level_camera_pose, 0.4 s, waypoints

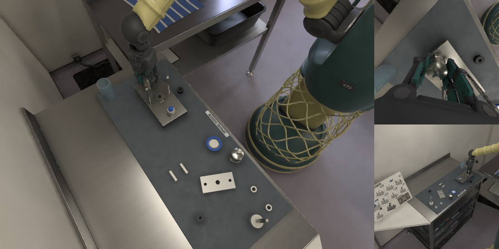R -138 679 511, 0 100 0, 93 0 -36, 38. Camera 755, 1 90 43, 100 -2 0
R465670378500600500593500464038

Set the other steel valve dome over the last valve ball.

R465670378500600500593500463058
